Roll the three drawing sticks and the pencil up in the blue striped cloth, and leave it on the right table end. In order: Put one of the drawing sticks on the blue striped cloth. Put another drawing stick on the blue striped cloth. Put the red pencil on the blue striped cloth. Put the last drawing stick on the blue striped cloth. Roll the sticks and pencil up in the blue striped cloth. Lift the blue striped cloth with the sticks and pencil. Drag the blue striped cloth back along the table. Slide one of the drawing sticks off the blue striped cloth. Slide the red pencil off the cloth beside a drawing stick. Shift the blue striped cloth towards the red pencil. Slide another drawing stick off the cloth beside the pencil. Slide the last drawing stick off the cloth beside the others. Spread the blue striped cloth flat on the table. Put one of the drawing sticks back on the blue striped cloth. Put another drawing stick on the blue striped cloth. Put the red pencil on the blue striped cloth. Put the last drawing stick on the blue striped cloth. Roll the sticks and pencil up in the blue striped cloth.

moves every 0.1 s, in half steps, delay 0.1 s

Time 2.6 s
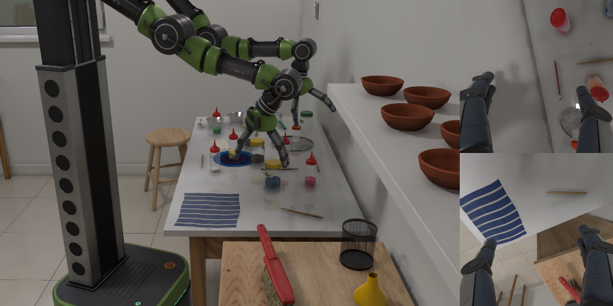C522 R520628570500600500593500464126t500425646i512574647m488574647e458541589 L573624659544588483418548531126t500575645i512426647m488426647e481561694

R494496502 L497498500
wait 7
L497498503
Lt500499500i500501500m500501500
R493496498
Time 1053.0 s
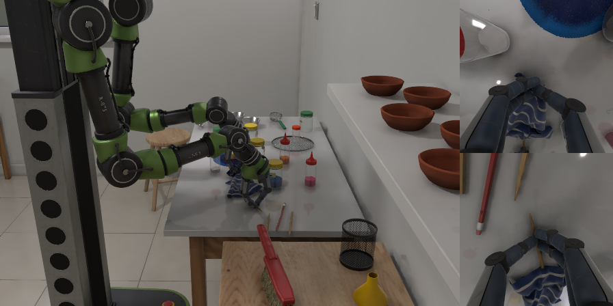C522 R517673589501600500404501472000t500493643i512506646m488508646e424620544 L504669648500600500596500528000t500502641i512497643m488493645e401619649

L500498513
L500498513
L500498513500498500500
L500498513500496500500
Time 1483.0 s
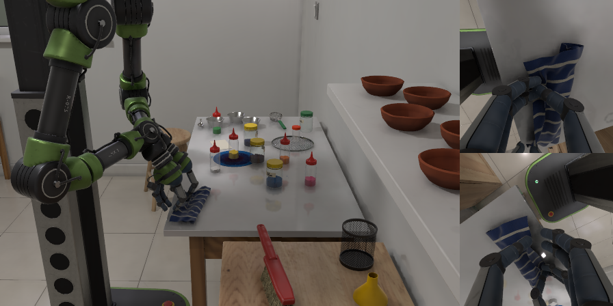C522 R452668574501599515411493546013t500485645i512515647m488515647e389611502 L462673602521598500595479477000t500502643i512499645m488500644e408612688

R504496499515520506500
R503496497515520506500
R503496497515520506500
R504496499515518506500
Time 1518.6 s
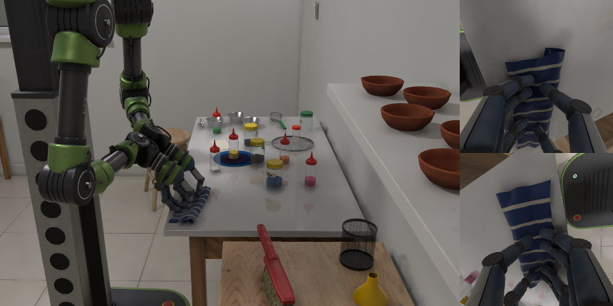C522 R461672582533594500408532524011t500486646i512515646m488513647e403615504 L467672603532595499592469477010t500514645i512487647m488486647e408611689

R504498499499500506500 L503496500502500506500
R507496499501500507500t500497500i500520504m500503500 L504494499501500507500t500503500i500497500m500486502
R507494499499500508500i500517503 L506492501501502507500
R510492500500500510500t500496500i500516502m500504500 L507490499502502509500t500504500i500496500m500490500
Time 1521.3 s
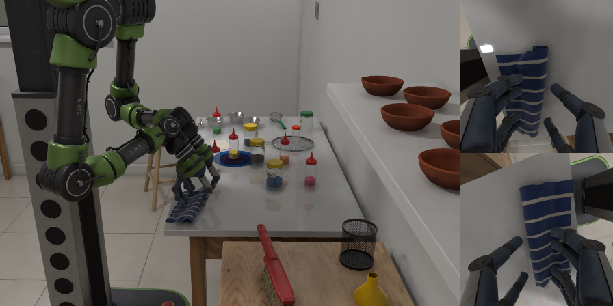C522 R469667582502600500403502523045t500469646i512531647m488531647e397618519 L474667602500600500597500476045t500532646i512469647m488469647e401616671

R502504499500500503500 L500508500
R502504499500500503500t500501500i500499500 L499510498500500503500m500501500
L500510497500500503500t500496499i500504499m500504499
R499502498 L500510497t500499500i500501500m500501500
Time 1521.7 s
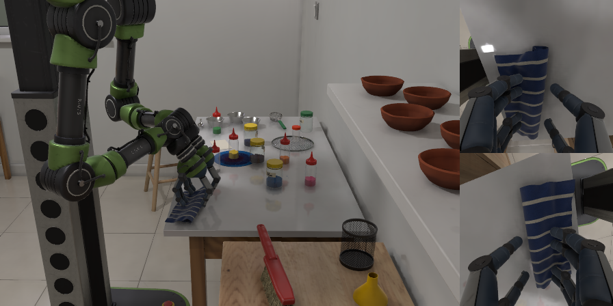C522 R469668582500600500403500523045t500469646i512530647m488530647e397618520 L474668602499600500597501476044t500531646i512470647m488470647e401616670

hold
hold
L500500500
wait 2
Rt500501500i500499500m500498500 Lt500499500i500501500m500501500
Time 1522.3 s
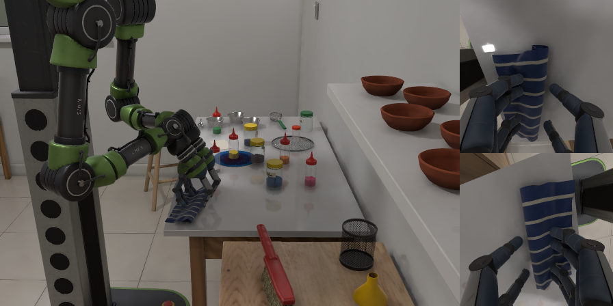C522 R469668582500600500403500523044t500469646i512530647m488530647e397618520 L474670601498600500597502476041t500530646i512471647m488471647e401617670

R499500498 L500500500498498501500
R499502498500500503500 L500502500
R499504496 L500504500
R499506496501500504500 L500506500
R499506496 L500506500501500502500
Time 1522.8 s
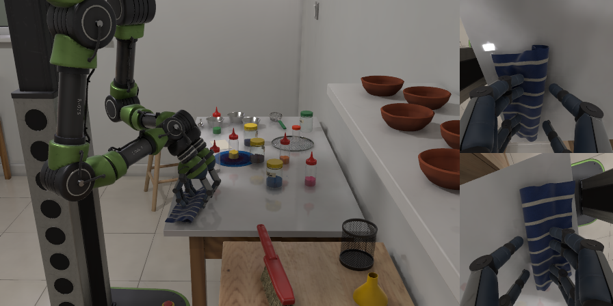C522 R469669581498600500403499523042t500470646i512529647m488528647e397618520 L474670601497600499597503477040t500529646i512472647m488472647e401617670

R499508496500500503500 L500506500
R497508497500500503500 L498506501
R499508498i500499500 L498508501t500499500i500501500m500501500
R499508498 L498508501498500501500
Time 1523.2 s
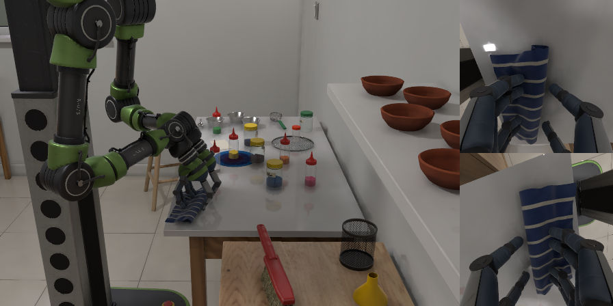C522 R469670581496600500403497523042t500470646i512529647m488528647e397618520 L474671601496600500597503477040t500529646i512472647m488472647e401617669

R499510498 L498508501
R499510498 L498506501
R499508498 L500506500
R498506501 L499504498
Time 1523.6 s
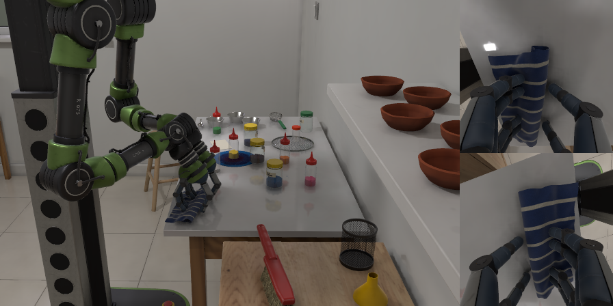C522 R469672580496600500403496523041t500470646i512528647m488528647e397618520 L474673602496600499597504477038t500528646i512473647m488473647e401617669

R498504501
Lt500501500
R500500500 L500500500500500500500
Rt500501500
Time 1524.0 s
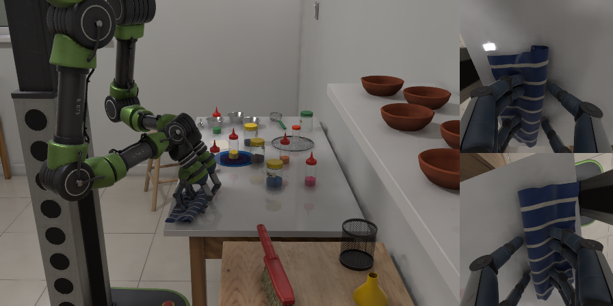C522 R469673580496600500403497523041t500470646i512528647m488528647e397618520 L474673602496600499597503477038t500528645i512473647m488473647e401617669

Rt500501500
Rt500501499
Lt500501501
hold
Ri500499500m500499500 Lt500502501
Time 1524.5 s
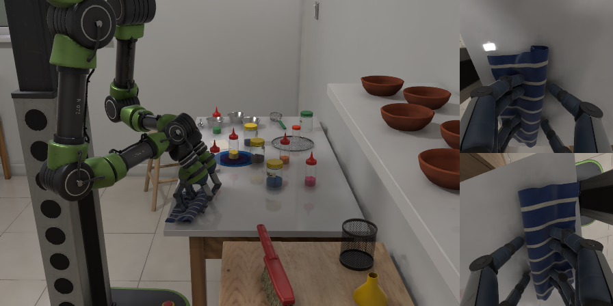C522 R469673580496600500403496523040t500472645i512528647m488528647e397618520 L475673602496600499597503477038t500528646i512473647m488473647e401617669

L497500500
Rm500498500 Lt500499500i500501500m500501500
Rt500501500i500499499m500498499 Lt500498500m500502500
L500500500t500497499
Ri500499500m500498500 Lt500499500i500501500
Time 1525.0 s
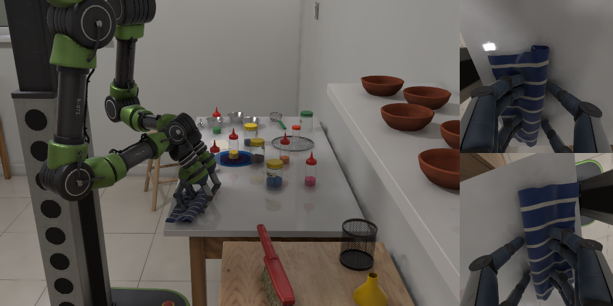C522 R469673580496600500403496523038t500472645i512527646m488526647e397618520 L474673601496600499597503477036t500527646i512473647m488474647e401617669

Rm500499500 Li500501500
hold
Ri500499500m500499500 Lt500499500i500501500m500501500
Lt500498500i500501500m500502500
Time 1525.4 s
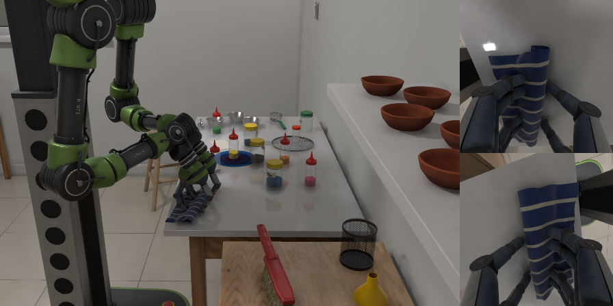C522 R469673580496600500403496523036t500472645i512526647m488525646e397618520 L474673602496600499597503477035t500526646i512474647m488475647e401617669

Li500501500
Rt500501500 Li500502500
hold
Ri500499500
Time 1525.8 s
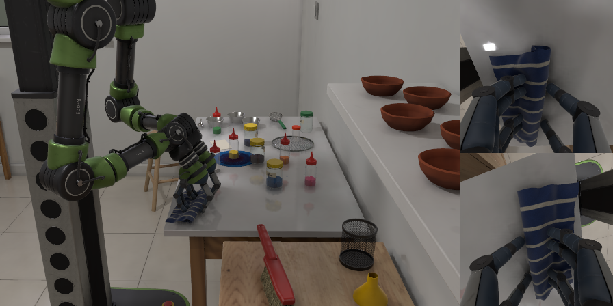C522 R469673580496600500403496523036t500473645i512526646m488525646e397618520 L475673602496600499597503477031t500525646i512476647m488476647e401617669

Rt500503500i500497500m500498500 Lt500499500i500501500m500501500
Rt500501500i500499500m500499500 Lt500498500i500501500
Rm500499500
Ri500499500m500499500 Li500501500m500502500
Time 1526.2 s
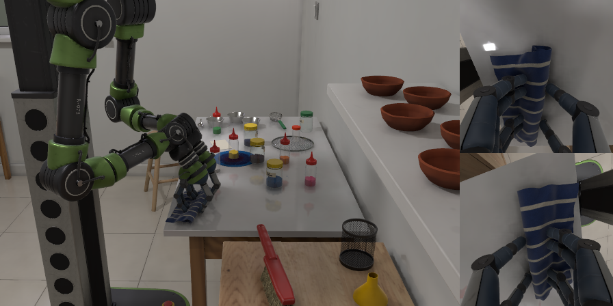C522 R469673580496600500403496523032t500475645i512524646m488523646e397618520 L474673602496600499597504477029t500523646i512477647m488477647e401617669

Lt500499500i500501500
Li500502500
Rt500501500 Lt500498500
Lm500501500
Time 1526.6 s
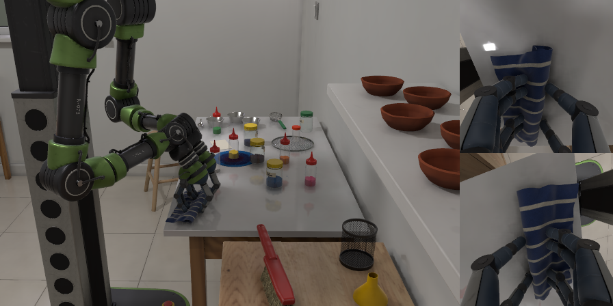C522 R469673580496600500403496523032t500474645i512523646m488523646e397618520 L474673602496600499597504477027t500522646i512478647m488478647e401617669

Li500501500m500502500
Rm500499500 Li500501500
Lt500499500
Li500501500
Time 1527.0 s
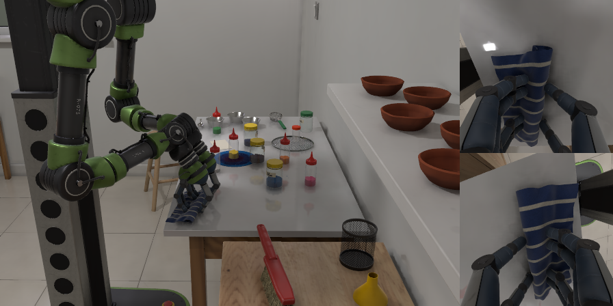C522 R469673580496600500403496523031t500475645i512523646m488522646e397618520 L474673602496600499597504477025t500521646i512479647m488479647e401617669

Li500501500m500502500
Lt500498499m500502499
hold
Li500501500
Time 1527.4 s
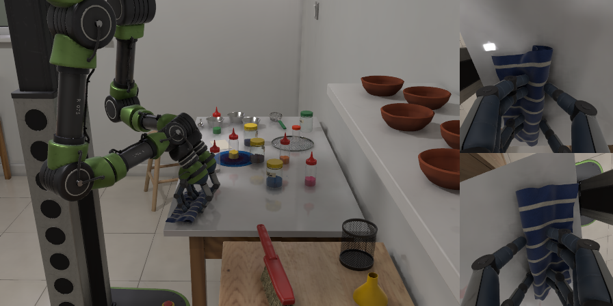C522 R469673580496600500403496523031t500475645i512523646m488522646e397618520 L474673602496600499597504477023t500520645i512480647m488479647e401617669

Lm500502500
hold
hold
hold
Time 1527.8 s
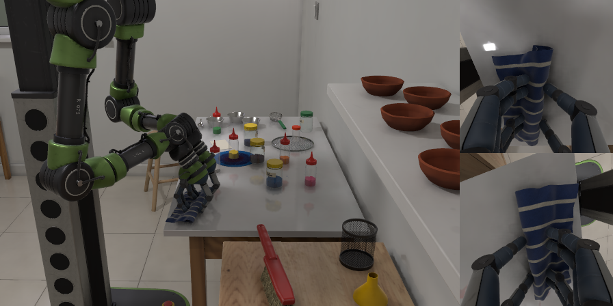C522 R469673580496600500403496523031t500475645i512523646m488522646e397618520 L474673602496600499597504477023t500520645i512480647m488480647e401617669

hold
hold
hold
hold
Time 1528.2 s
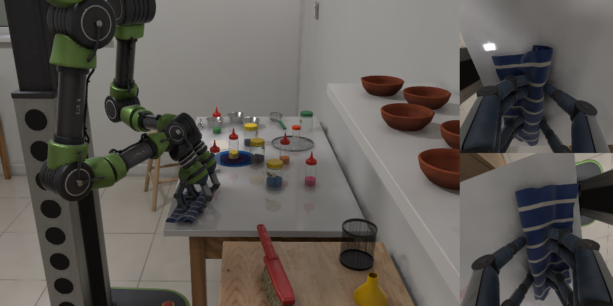C522 R469673580496600500403496523031t500475645i512523646m488522646e397618520 L474673602496600499597504477023t500520645i512480647m488480647e401617669

hold
hold
hold
hold
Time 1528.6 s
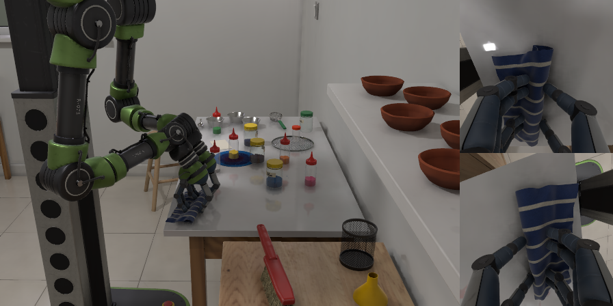C522 R469673580496600500403496523030t500475645i512523646m488522646e397618520 L474673602496600499597504477021t500519645i512481647m488481647e401617669

L499498498
R499498498
L498496501
R499496498 L498496501502502499500
R500496500 L498496501
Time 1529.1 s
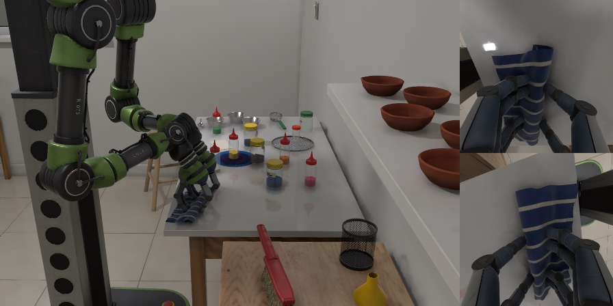C522 R469673580496600500403496523030t500475645i512523646m488522646e397618520 L474672601496600499597503477021t500519645i512481647m488481647e401617669

R500494500500500497500 L499496498500500497500
L499494498500500497500
R500494500 L499494498500500497500
R500500500500500500500t500506500i500495500m500496500 L500500500500500500500
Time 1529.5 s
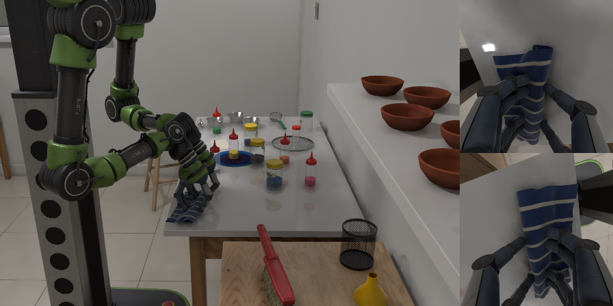C522 R469672580497600500403497523030t500475645i512523646m488522646e396618520 L474672601497600500597502477021t500519645i512481647m488481647e401617670

Rt500509500
Rt500504500m500496500
Rt500504500i500495500m500496500
Rt500499500i500500501m500501500
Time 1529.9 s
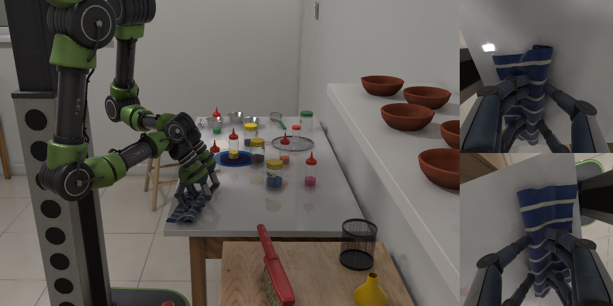C522 R469672580497600500403497523020t500482645i512519646m488518646e397618520 L474672601497600500597503477021t500519645i512481647m488481647e401617669

Rt500501500i500499500m500500499
Rt500501500m500499500
Rm500499500
hold
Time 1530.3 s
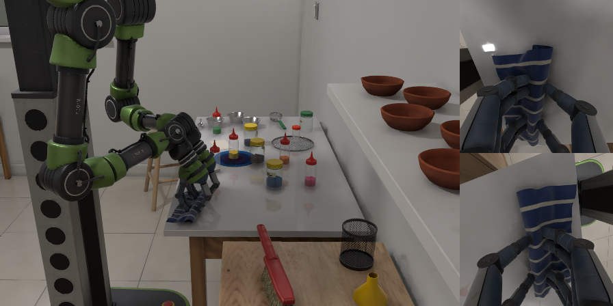C522 R469672580497600500403497523018t500482645i512517647m488518646e397618520 L474672601497600500597503477021t500519645i512481647m488481647e401617669

hold
hold
hold
hold
hold
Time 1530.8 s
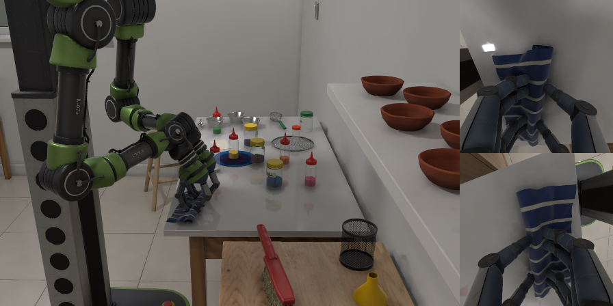C522 R469672580497600500403497523017t500483645i512517646m488517646e397618520 L474672601497600500597503477021t500519645i512481647m488481647e401617669

hold
L498498501
R498498501
hold
R498496501 L500498500
L500496500500500497500
R499496498500500497500
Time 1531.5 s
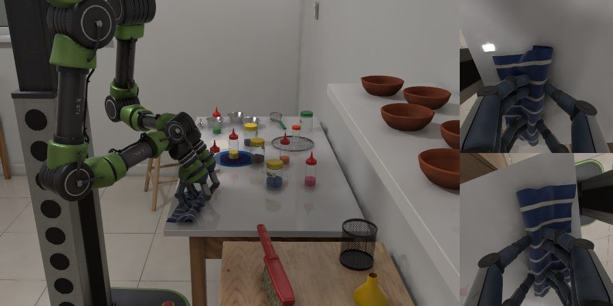C522 R469672580497600500403497523017t500483645i512517646m488517646e397618520 L474672602497600500597503477021t500519645i512481647m488481647e401617669

R499496498 L500496500
R497494500 L499496498
R498494501500500497500 L499494498500500497500
R498494501 L497494500
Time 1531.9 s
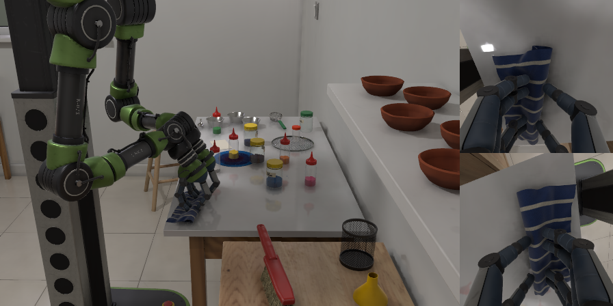C522 R469671580498600500403498523017t500483645i512517646m488517646e396618519 L475671602499600500597501477021t500519645i512481647m488481647e401617670

R500500500500500500500 L500500500500500500500t500499501i500502500m500503500
L500502500t500497501i500505500m500505500
Lt500496501m500505500
Lt500495500i500505500m500505500
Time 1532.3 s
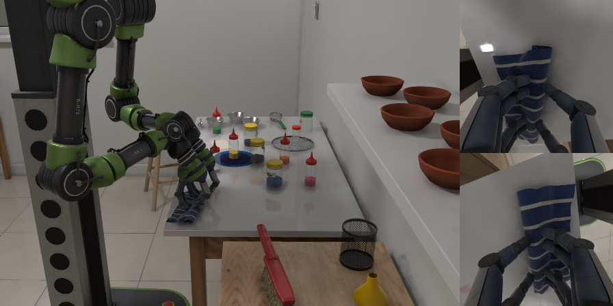C522 R469671580499600500403499523017t500483645i512517646m488517646e396618519 L475671601499600500597501477018t500518645i512482647m488483647e401617670

Lt500495500i500505500m500505500
Ri500499500 Lt500498499i500501499m500502499
Rt500504500i500495500m500496500 Lt500498499i500501499m500502499
Li500501500
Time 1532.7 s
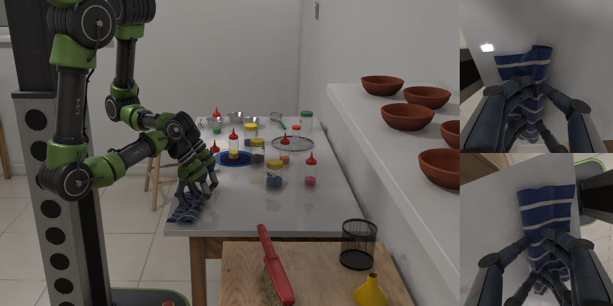C522 R469671580499600500403499523017t500483645i512517646m488517646e396618519 L475671601499600500597501477008t500513646i512488647m488488647e401617670

Ri500495500m500496500 Lm500501500
Rt500500501i500499500m500499500 Lt500499500
Rt500501500i500499500
hold
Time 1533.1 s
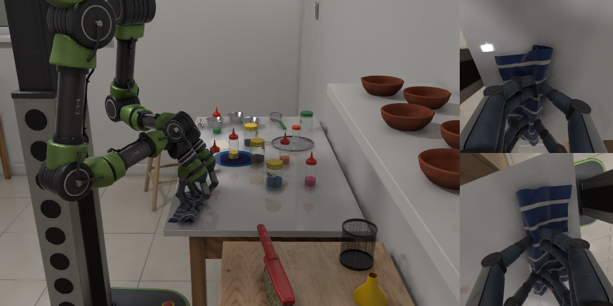C522 R469671580499600500403499523009t500487645i512512647m488513646e396618519 L475671601499600500597501477007t500512645i512488646m488489646e401617670

Rm500499500
hold
hold
R497498500t500501500i500499500
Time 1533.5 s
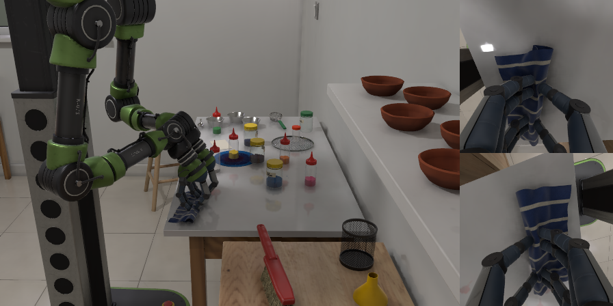C522 R469671580499600500403499523008t500487645i512512647m488513646e396618519 L475671601499600500597501477006t500512645i512488646m488489646e401617670

L500498500
hold
R499498498499500498500 L499498498500500497500
R500498500500500497500t500501500i500499500 L499498498
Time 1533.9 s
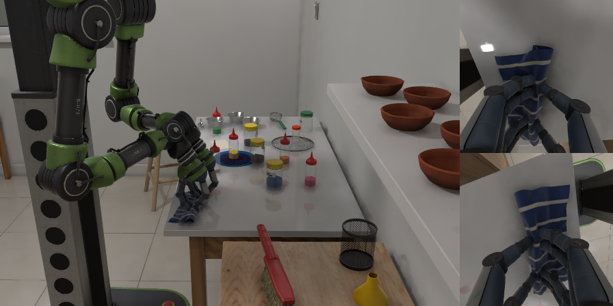C522 R469671580499600500403499523007t500488645i512512647m488512646e396618519 L475671601499600500597501477006t500512645i512488646m488489646e401617670

R500496500 L500496500
R500496500500500497500m500499500 L500496500500500497500
R499496498500500497500 L500496500
R499496498500500497500i500499500 L500496500500500497500
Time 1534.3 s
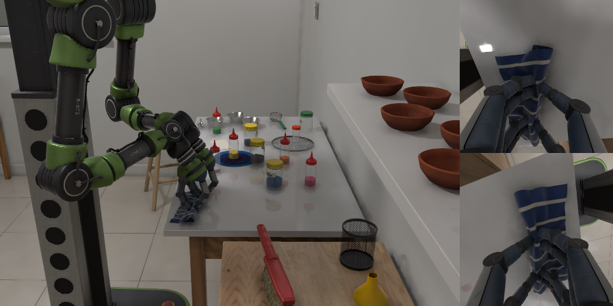C522 R469670580500600500403500523006t500489645i512511647m488512646e396618519 L475670601500600500597500477006t500512645i512488646m488489646e401617670

R500496500499500496500t500501500 L500496500499500496500
R500494500499500496500 L500494500
R500494500499500496500m500499500 L500494500499500496500
Ri500499499 L500494500
